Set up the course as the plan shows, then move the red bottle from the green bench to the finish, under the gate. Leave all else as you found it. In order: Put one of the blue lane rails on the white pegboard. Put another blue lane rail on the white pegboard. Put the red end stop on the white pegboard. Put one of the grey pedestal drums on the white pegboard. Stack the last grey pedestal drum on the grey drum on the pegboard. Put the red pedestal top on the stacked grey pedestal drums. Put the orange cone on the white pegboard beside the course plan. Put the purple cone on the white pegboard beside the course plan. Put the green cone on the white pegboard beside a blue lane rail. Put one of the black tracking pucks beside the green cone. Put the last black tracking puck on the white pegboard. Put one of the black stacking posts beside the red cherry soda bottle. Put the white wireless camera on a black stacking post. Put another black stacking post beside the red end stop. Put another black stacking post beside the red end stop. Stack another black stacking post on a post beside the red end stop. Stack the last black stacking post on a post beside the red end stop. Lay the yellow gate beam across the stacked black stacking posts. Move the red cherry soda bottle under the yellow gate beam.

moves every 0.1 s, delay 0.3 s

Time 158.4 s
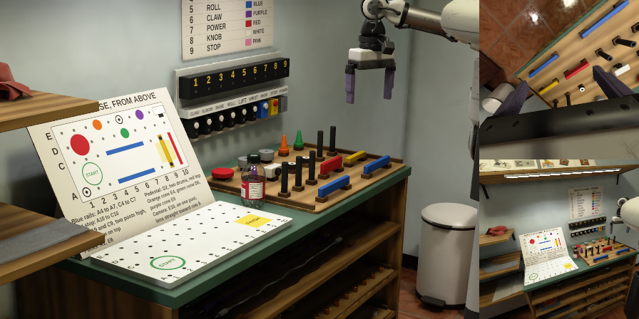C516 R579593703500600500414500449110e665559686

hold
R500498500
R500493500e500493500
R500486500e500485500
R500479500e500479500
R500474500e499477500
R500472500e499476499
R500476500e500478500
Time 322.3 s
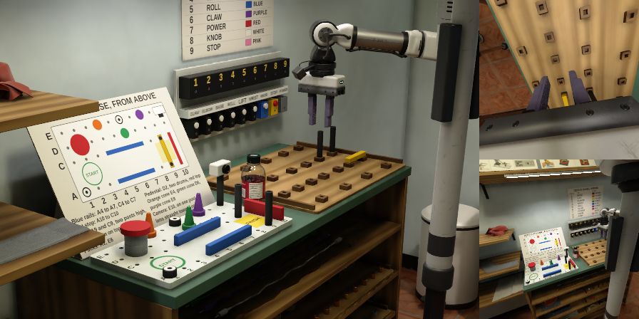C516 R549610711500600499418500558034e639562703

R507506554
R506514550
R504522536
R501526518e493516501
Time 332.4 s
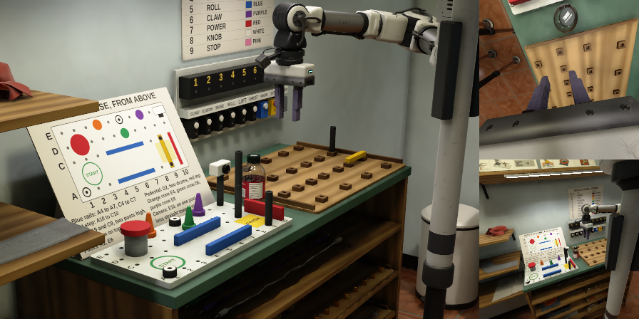C516 R527597669500600500418500558034e607550707

R526507550
R524507551
R523507552
R522507553
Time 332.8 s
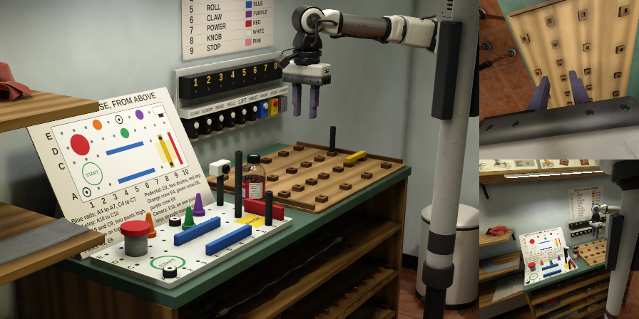C516 R538600690500600500418500558034e626553706

R521507553
R520507554
R519507554
R518507554e504507499
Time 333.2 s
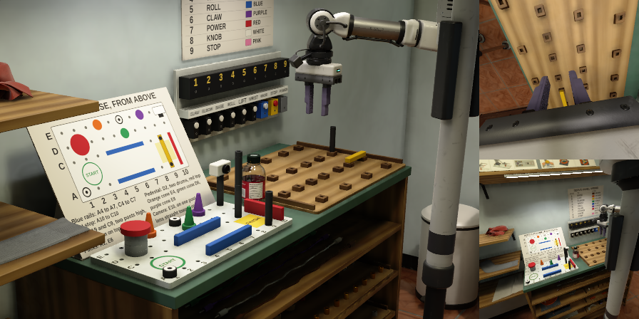C516 R548603711500600500418500558034e637556704

R517507554
R516507555
R516508555
R516511553
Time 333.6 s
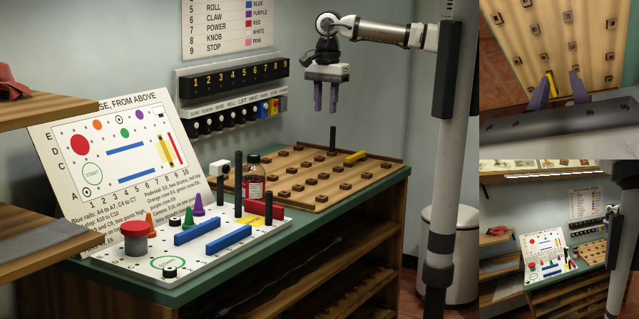C516 R555606734500600500418500558034e640558703

R515518549
R511524539
R505527522
R501522508
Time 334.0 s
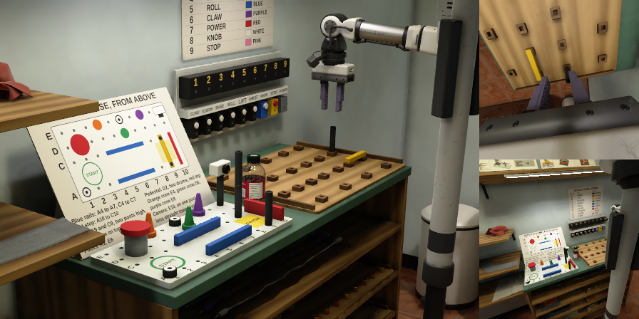C516 R562610756500600499418500558034e637559704

R500513501
hold
hold
hold
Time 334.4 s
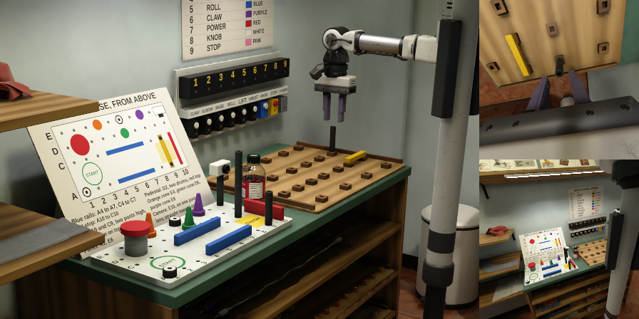C516 R564619764500600500418500558034e633563705

R499508500
R499517499
R499525499
R499526500
R500522500
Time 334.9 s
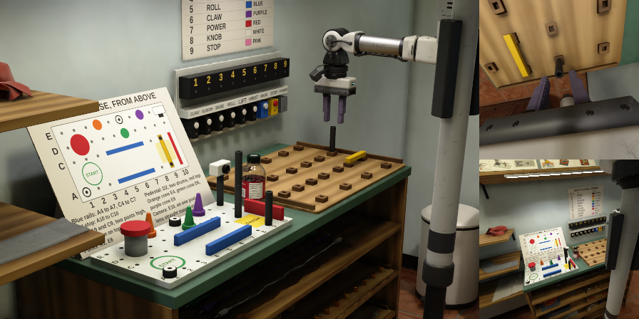C516 R564620764500600500418500558034e633564705

R500516499
R500509499
hold
hold
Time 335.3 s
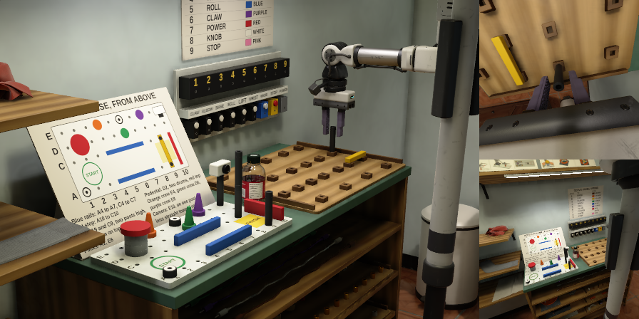C516 R564630764500600500418500558034e633569705

hold
R500500500500500500466
hold
hold
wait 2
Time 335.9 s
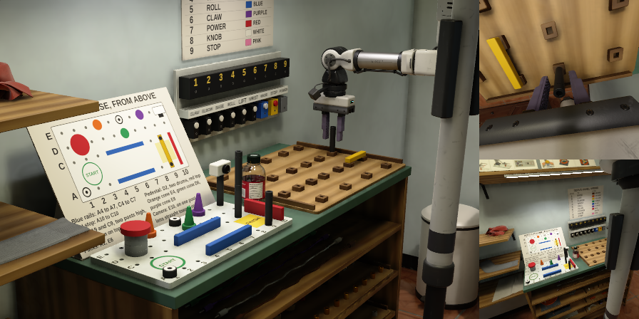C516 R564633764500600500418500558034e633570704

hold
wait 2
R500488500
R499476498
R495468485
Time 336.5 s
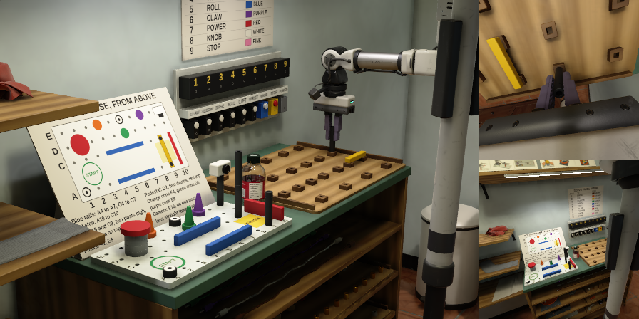C516 R564633764500600500418500558015e633570704

R489469470e511491498
R485476458e513494497
R483484451
R482490448
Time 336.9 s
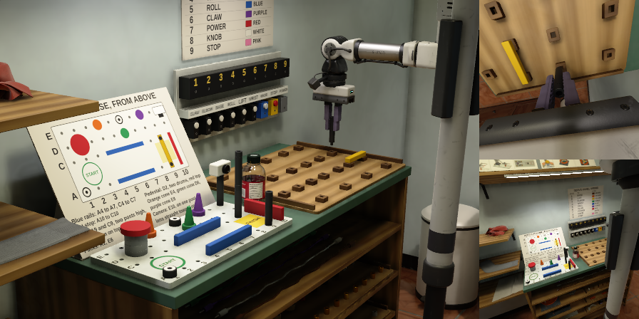C516 R563623760500600500418500558015e634566705

R481491447
R481492447
R482492447
R482492447
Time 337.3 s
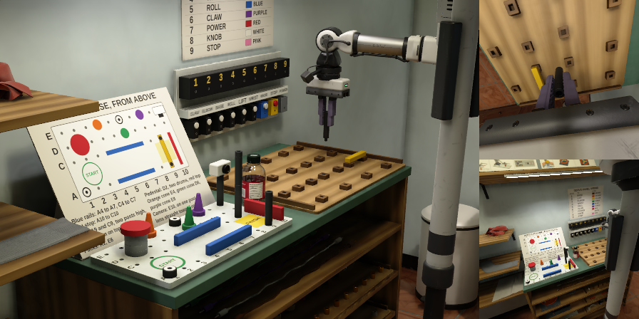C516 R556617740500600501418500558015e639564703

R481492447
R481492447
R481492447e486501504
R482491447
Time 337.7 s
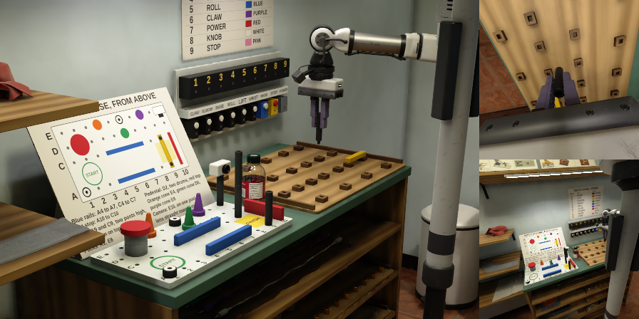C516 R549614718500600501418500558015e639562704

R482492447
R482493448
R481492448
R481491448
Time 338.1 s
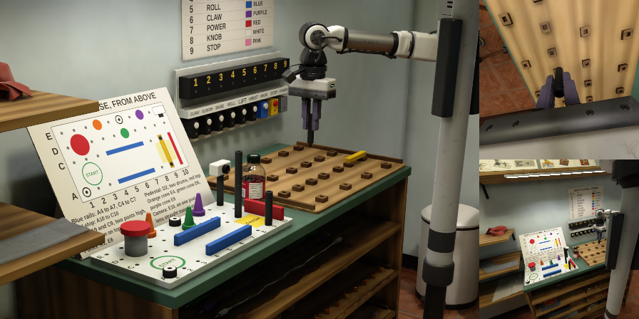C516 R541610697500600501418500558015e632561705

R482491448
R482492448
R482493448
R482492448
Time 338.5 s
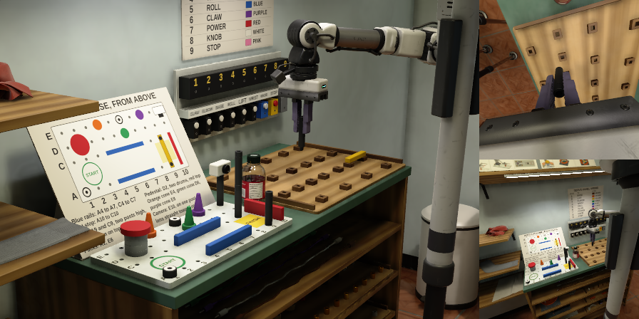C516 R534607675500600501418500558015e620559707

R482492448
R482492447
R481492448
R481492448
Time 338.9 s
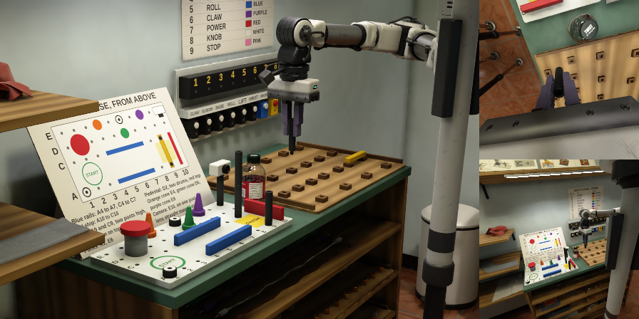C516 R527604654500600501418500558015e603555707

R482494449
R483502450
R485512456
R490520471
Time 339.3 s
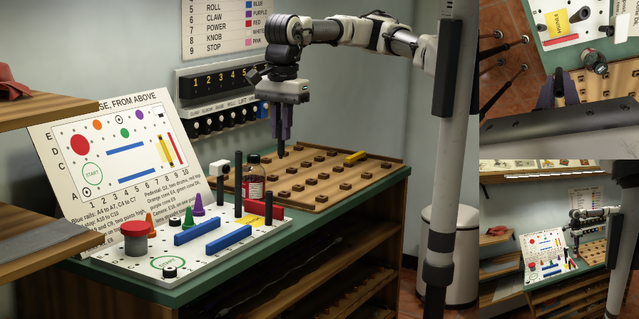C516 R519601632500600501418500558015e581551701

R496523488e488515493
R500516498
hold
hold
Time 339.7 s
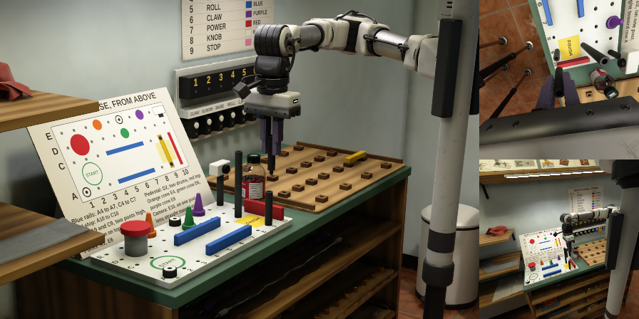C516 R514606617500600501418500558015e565551693

hold
R498503496
R497506493
R497508493
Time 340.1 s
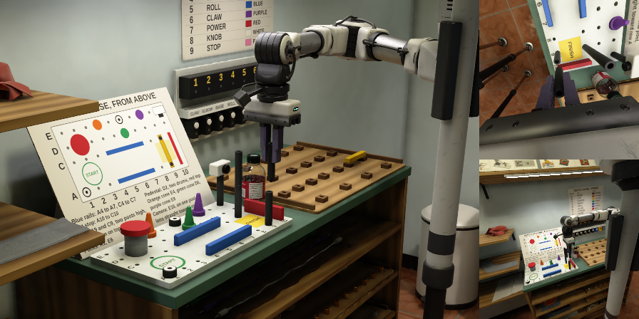C516 R514609617500600500418500558015e564554693

R498508496
hold
hold
R500500500
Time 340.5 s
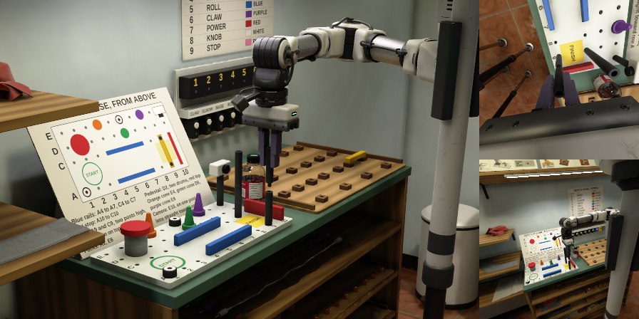C516 R513611615500600500418500558015e562555691

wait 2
R500502500
R500505500
R500506500
R500506500
R500506500
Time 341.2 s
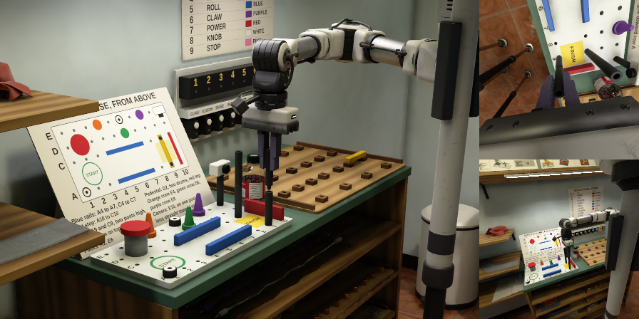C516 R513612614500600500418500558015e562555691

R501506500
R501504500
R500502500
hold
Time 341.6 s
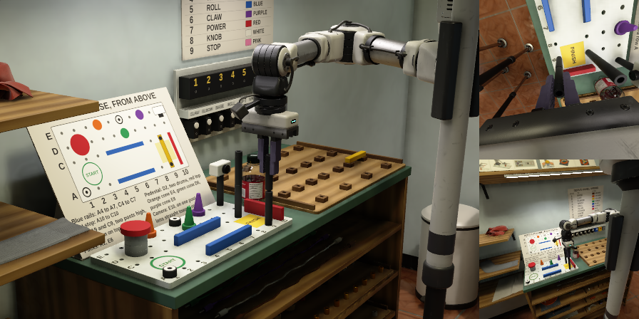C516 R513615614500600500418500558015e562557691

hold
R500501500500500500519
hold
hold
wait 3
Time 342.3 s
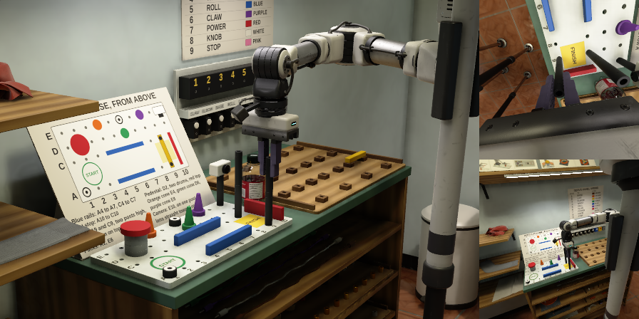C516 R513616614500600500418500558015e562557691

R500493500
R500479500
R502466504
R508459511
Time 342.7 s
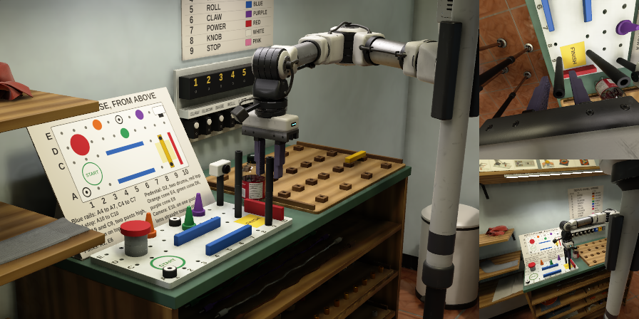C516 R513616614500600500418500558034e562557691

R516464521
R525478533
R530492541
R533499544e556508524
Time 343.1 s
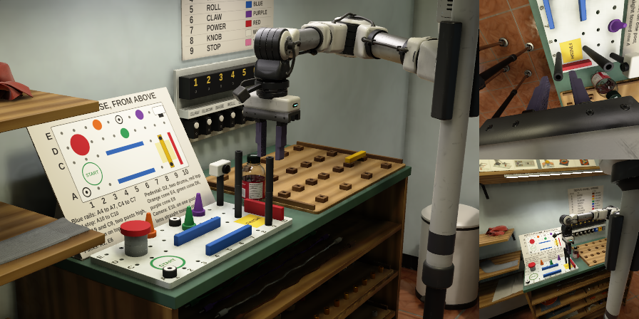C516 R515604616500600500418500558034e564551692

R533501544e557512520
R533501544
R532501544
R532503544
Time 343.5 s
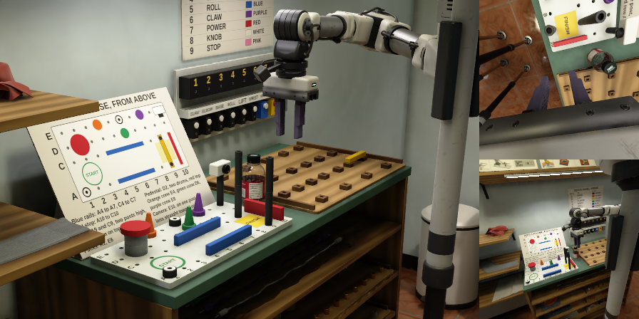C516 R526598631500600500418500558034e583550702

R531503545e566496502
R530504545500500500500e566494497
R529505546e560501493
R527507547e555510491
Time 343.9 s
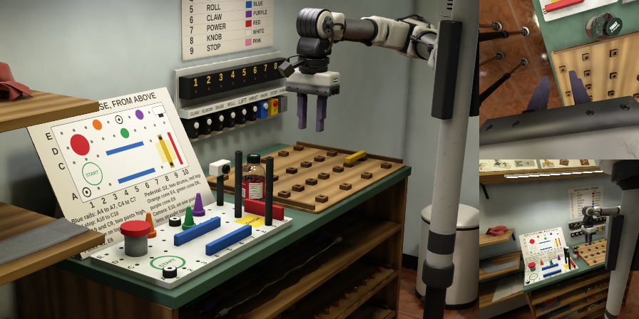C516 R539599650500600500418500558034e609555707

R526508548
R525509548
R523510548
R522511549
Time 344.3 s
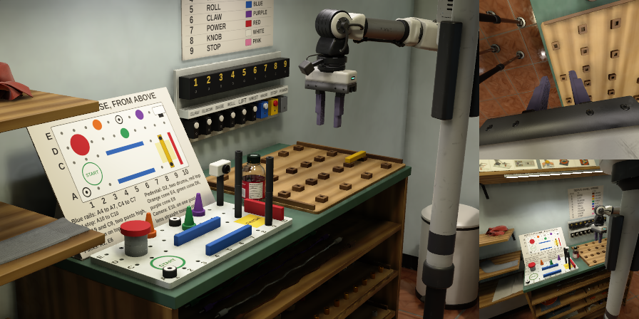C516 R551601669500600500418500558034e634555705

R520512549
R519513550
R518514550
R517515550
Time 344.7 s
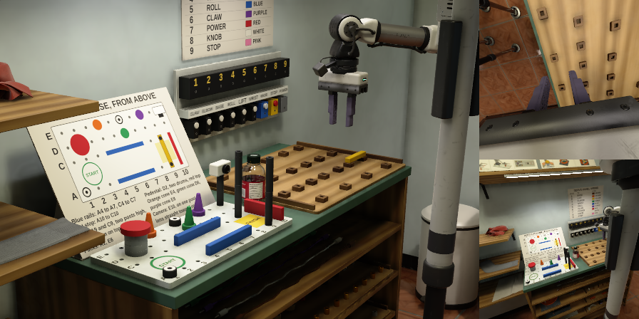C516 R560605689500600499418500558034e650559699

R516516550e506509496
R515516550e505510497
R515516550e501509499
R515516550
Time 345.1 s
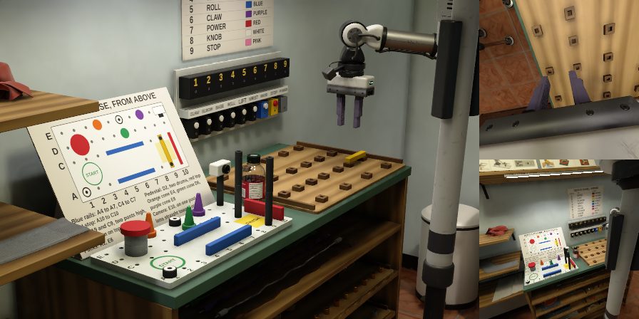C516 R568611709500600499418500558034e657562696

R514520547
R513527542
R510530532
R505529518
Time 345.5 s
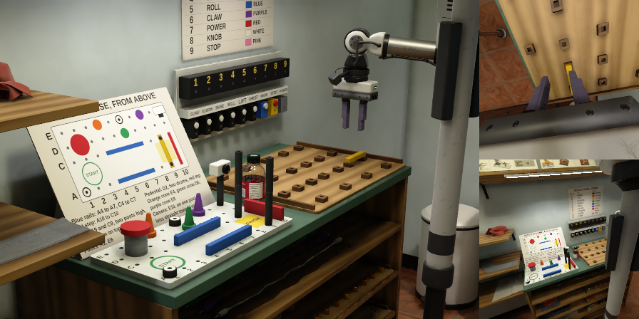C516 R574617730500600499418500558034e658566695

R500522506
R499512501
hold
hold
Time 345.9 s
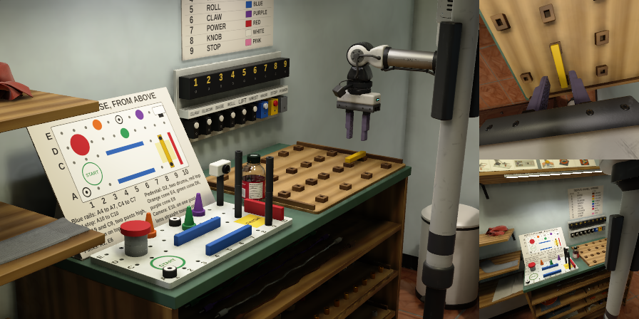C516 R578629743500600499418501558034e656571696

hold
R500512500
R501524500
R501529500
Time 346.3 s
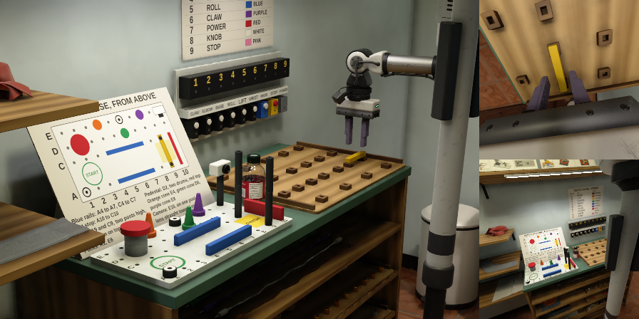C516 R578632744500600500418500558034e656572696

R500524500
R500514499
R500505500
hold
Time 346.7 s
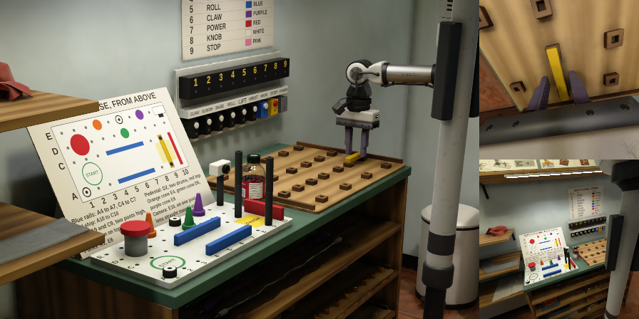C516 R579640744500600500418500558034e655575695

hold
R500500500500500500466
hold
hold
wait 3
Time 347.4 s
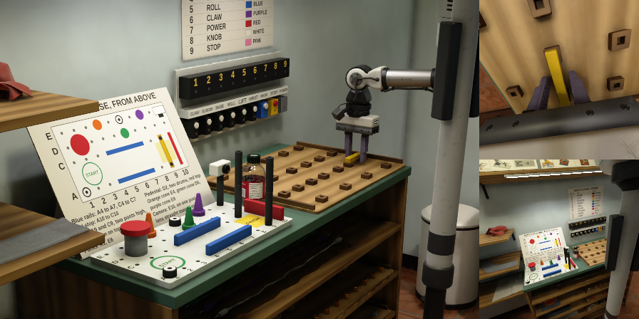C516 R579643744500600500418500558034e655577695

hold
hold
R499488499
R498475497e501492501
R493465486500502500500
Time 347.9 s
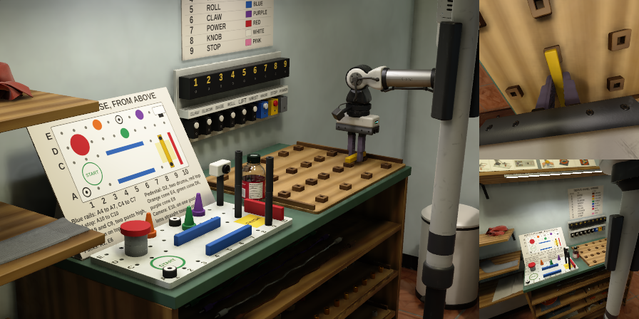C516 R579643744500600500418500558015e655577695

R486464473500505500500
R480469461500510500500
R477476456500515500500
R476482454499518500500
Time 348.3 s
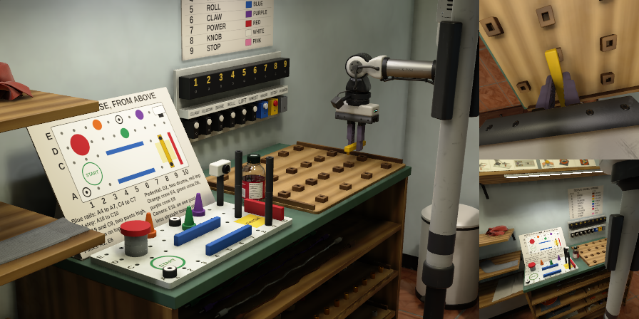C516 R577633740500600500419500559015e656574695

R476483455499519500500
R477483456499519500500
R478484456499519500500
R477484456499519500500e483499508
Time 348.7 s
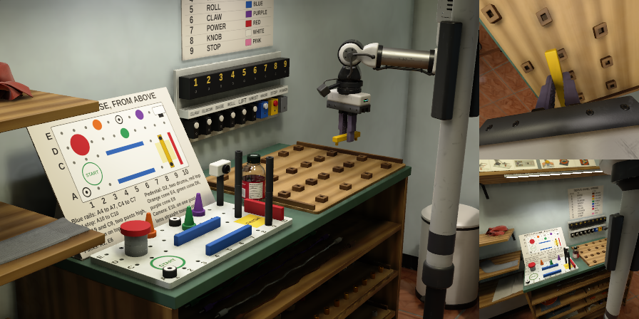C516 R568623722500600501434500575015e655570696

R477484456499520500500
R477484456500520500500
R478484456500520499500
R478484456499519500500e472481511
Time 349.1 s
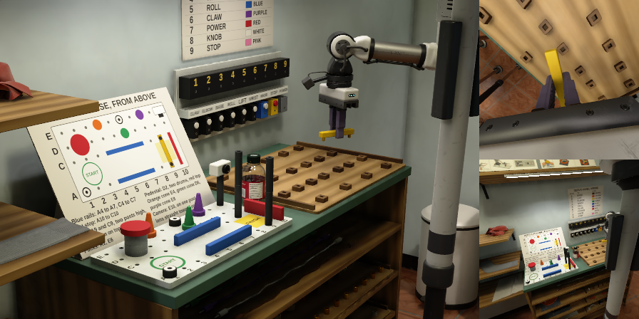C516 R558616704500600500456500590015e650568699

R477484456499519500500e470472511
R477484456499520500500
R477483456500520500500
R478486456500519500500
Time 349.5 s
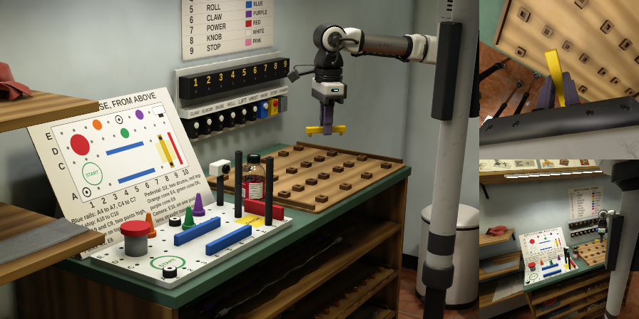C516 R549610686500600500483500598015e639564703

R478484457500519500500
R477484457499520500500
R477484456499520500500
R477484456499520500500
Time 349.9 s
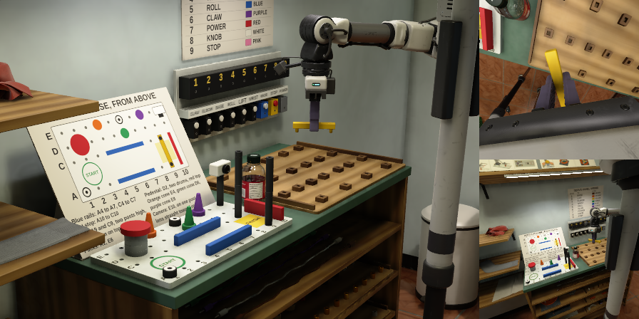C516 R540603668500600501510499600015e624555707

R477484456500519500500
R477483455500518500500
R476484454500517500500
R476492453499513500500
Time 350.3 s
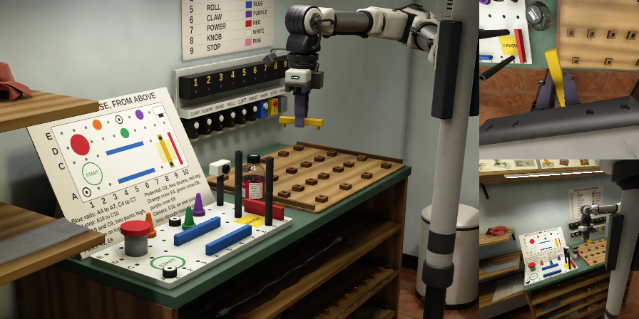C516 R531597649500600500537500593015e605547706

R477502456499508500500
R485514471500504500500
R493521487
R499516498
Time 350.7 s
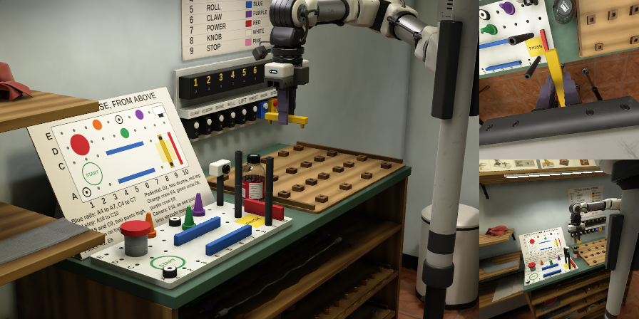C516 R522592630500600500556500583015e584538700

hold
hold
hold
R490501497
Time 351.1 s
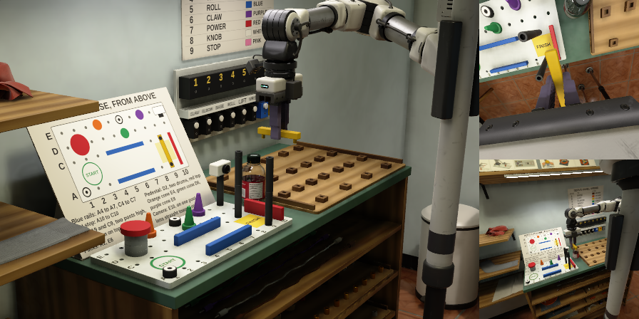C516 R519598625500600500558500582015e575539696

R479502493
R472503491
R472505491
R479510493
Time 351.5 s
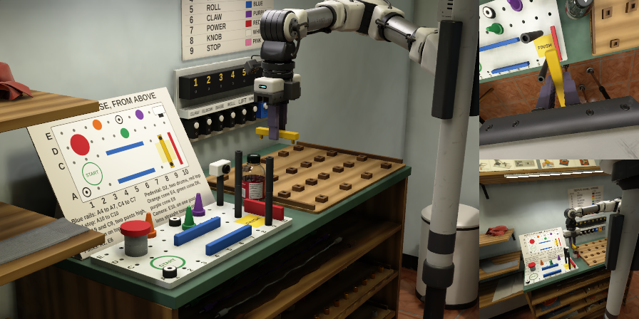C516 R516598624500600500558500582015e574539696

R486514496
R494510498
hold
hold
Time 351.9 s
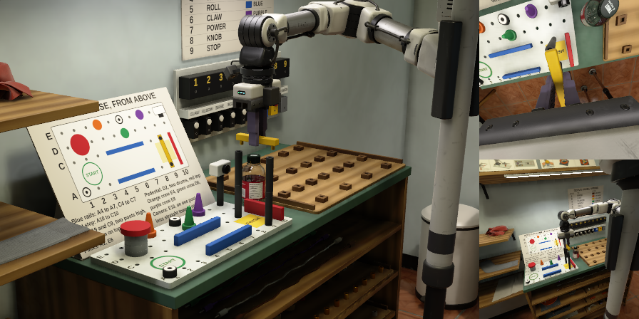C516 R506601620501600500558500582015e565540691

R500500500
hold
R500502500
R500504500
R500506500
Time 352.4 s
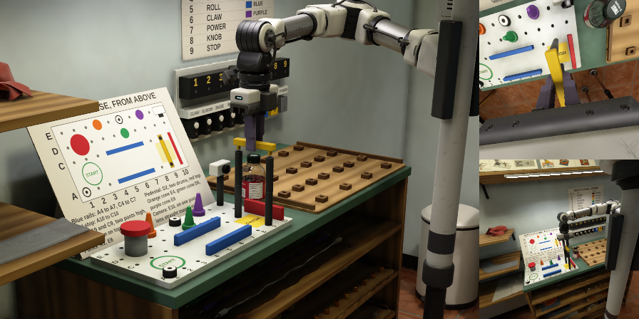C516 R505603620500600500558500582015e564542690

R500507500
R500507500
R500506500
hold
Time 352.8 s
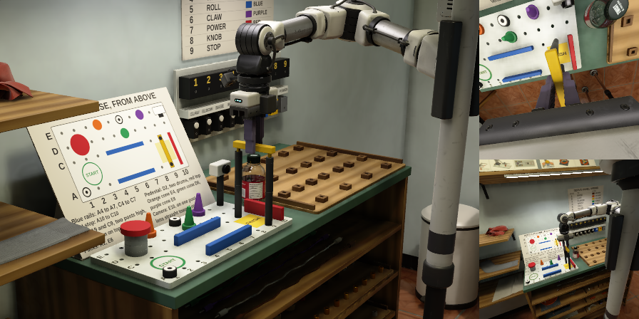C516 R505605620500600500558500582015e563542690

hold
hold
R500501500500500500539
hold
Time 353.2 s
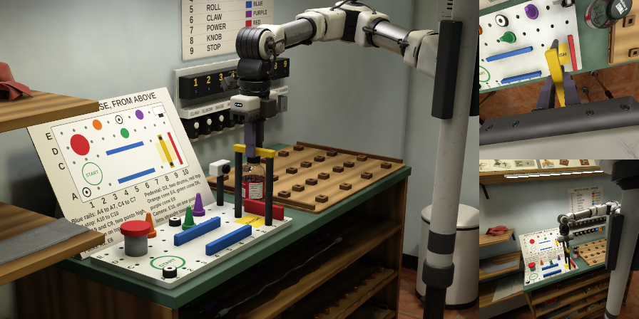C516 R505607620500600500558500582015e563543690

hold
hold
hold
hold
hold
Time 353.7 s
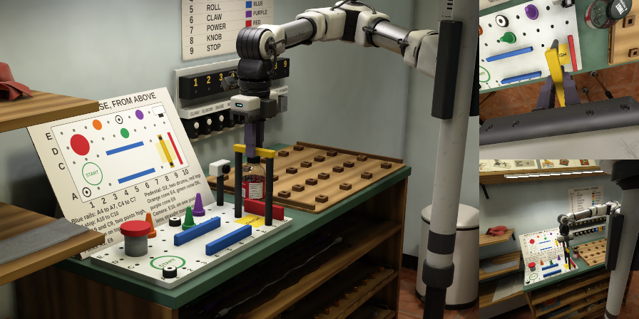C516 R505607620500600500558500582022e563543690

hold
R500493500
R500480501e502493499
R499471506499498498500e504494501
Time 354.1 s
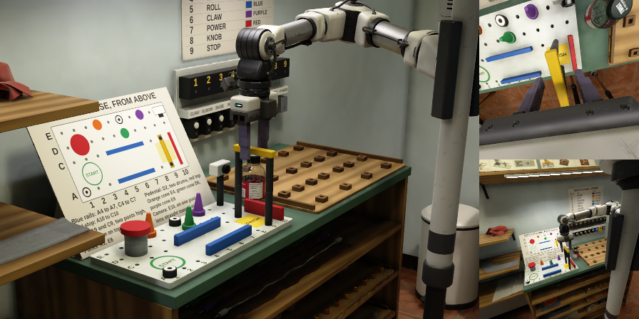C516 R505607620500600500558500582054e563543690

R498472515497493495500e507497504
R496479522495489492500
R496488524494487490500
R497494524494486490500
